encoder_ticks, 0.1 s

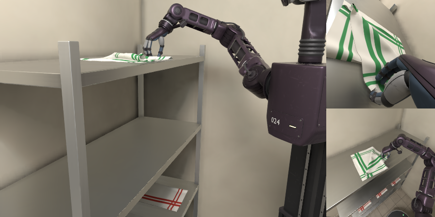R joints 31 125 -18 85 130 -72 -22, 332 -496 1513, 3 -4 -100, 99 10 2, 23, tips 12 20 104, 18 56 105, 4 56 105, -10 56 102, -24 56 92. Torso joints 926. Camera 729 528 1552, -38 -89 -23, -92 39 1
2405,3466,1841,3018,3529,1233,1803,23,12,20,104,18,56,105,4,56,105,-10,56,102,-24,56,92,926

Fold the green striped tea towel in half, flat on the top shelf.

2407,3463,1838,3020,3527,1236,1803,16,13,24,104,18,52,105,4,52,105,-10,52,102,-23,51,92,925
